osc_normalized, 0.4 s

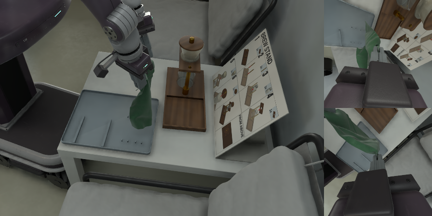R 515 -89 274, 13 24 -96, 93 -37 4, 2. L 473 79 248, 41 -11 -91, 84 43 33, 5. Base. Camera 743 -652 844, -18 65 -74, 94 34 6

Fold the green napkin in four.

[0.023, -0.009, -0.027, -0.024, -0.078, 0.258, 1.00, 0.009, 0.004, 0.041, 0.057, 0.140, -0.053, 1.00, 0.000, 0.000, 0.000]
